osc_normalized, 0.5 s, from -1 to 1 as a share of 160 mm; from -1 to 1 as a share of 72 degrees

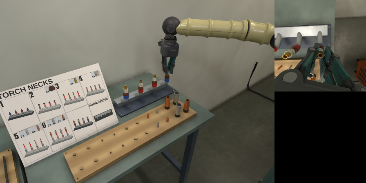R 840 -131 134, 0 0 -100, -23 -97 0, 17. Camera 108 443 643, 72 -38 -58, -48 -88 -2

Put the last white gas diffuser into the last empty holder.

[0.000, 0.001, -0.055, 0.000, 0.000, 0.000, 0.83]
